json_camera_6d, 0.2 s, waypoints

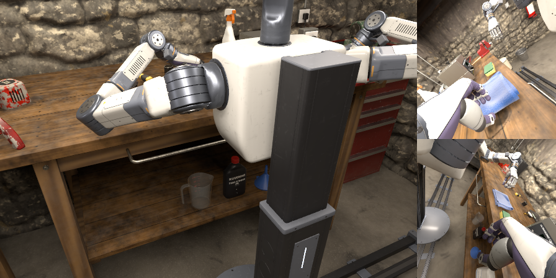R 462 -202 1100, 3 86 51, -100 -2 10, 30, tips 15 24 125, 21 70 126, 4 69 125, -13 70 121, -28 72 109. L -45 -212 1158, 24 79 56, -89 41 -19, 28, tips 15 -25 124, 21 -68 126, 4 -69 126, -12 -69 122, -28 -71 109. Base. Camera 1477, -2 -87 -50
{"right": {"position": [0.462, -0.202, 1.100], "rotation": [-0.095, 0.507, -0.857, -0.995, -0.023, 0.096], "gripper": 0.030, "thumb": [0.015, 0.024, 0.125], "index": [0.021, 0.070, 0.126], "middle": [0.004, 0.069, 0.125], "ring": [-0.013, 0.070, 0.121], "little": [-0.028, 0.072, 0.109]}, "left": {"position": [-0.045, -0.212, 1.158], "rotation": [0.376, 0.457, -0.806, -0.895, 0.406, -0.187], "gripper": 0.028, "thumb": [0.015, -0.025, 0.124], "index": [0.021, -0.068, 0.126], "middle": [0.004, -0.069, 0.126], "ring": [-0.012, -0.069, 0.122], "little": [-0.028, -0.071, 0.109]}, "base": [0.000, 0.000, 0.000]}

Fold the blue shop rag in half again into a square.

{"right": {"position": [0.461, -0.201, 1.099], "rotation": [-0.094, 0.508, -0.856, -0.995, -0.023, 0.096], "gripper": 0.030, "thumb": [0.015, 0.024, 0.125], "index": [0.021, 0.070, 0.126], "middle": [0.004, 0.069, 0.126], "ring": [-0.013, 0.070, 0.121], "little": [-0.028, 0.072, 0.109]}, "left": {"position": [0.065, -0.204, 1.162], "rotation": [0.376, 0.457, -0.806, -0.895, 0.405, -0.187], "gripper": 0.020, "thumb": [0.015, -0.029, 0.124], "index": [0.021, -0.066, 0.125], "middle": [0.004, -0.065, 0.124], "ring": [-0.012, -0.067, 0.122], "little": [-0.028, -0.069, 0.109]}, "base": [0.000, -0.001, -0.001]}
